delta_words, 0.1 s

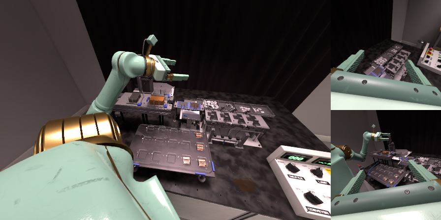R 325 178 31, -58 7 81, 81 -1 58, 110. L 55 157 469, 88 22 43, 38 23 -90, 106. Camera 601, 0 63 78, 100 0 0

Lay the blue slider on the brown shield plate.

R right 0 L right 19 down 11 away 14 tipnear 5 ccw 8 tipleft 2 close 9
